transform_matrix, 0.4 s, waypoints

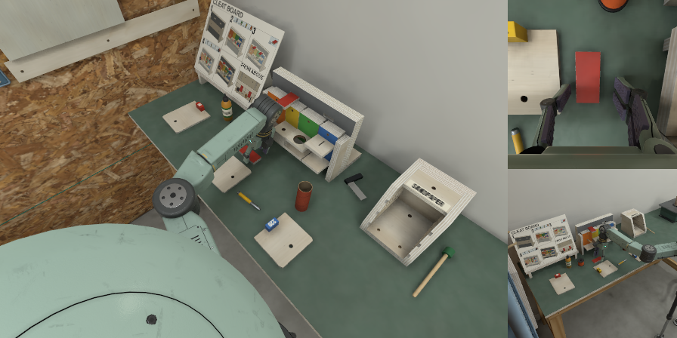R 668 465 25, 1 24 -97, 100 -4 0, 72. Base. Camera 218 -24 784, 41 46 -79, 72 -70 -3
matrix: 0.035 0.999 0.006 0.668 0.970 -0.035 0.239 0.465 0.239 -0.002 -0.971 0.025; gripper: 0.072
base: 0.000 0.000 0.000

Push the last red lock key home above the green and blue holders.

matrix: 0.037 0.999 0.001 0.668 0.969 -0.036 0.245 0.465 0.244 -0.008 -0.970 0.024; gripper: 0.032
